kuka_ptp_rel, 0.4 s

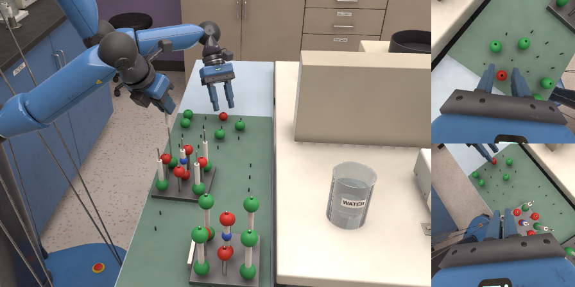R joints -17 5 118 27 -98 139, 467 2 205, 22 53 -82, 92 -38 0, 10. L joints 22 15 79 35 -88 98, 558 272 63, 29 -49 -82, -86 -50 0, 37. Torso joints 843. Base. Camera 752 -860 714, -16 81 -57, 98 18 -2

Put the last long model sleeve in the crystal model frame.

R: PTP_REL {A1 0.05, A2 -0.59, A3 -0.95, A4 -0.06, A5 1.37, A6 -0.73}
R: GRIP(0.6)
L: PTP_REL {A1 -0.08, A2 0.04, A3 -0.55, A4 -0.01, A5 0.47, A6 -0.23}
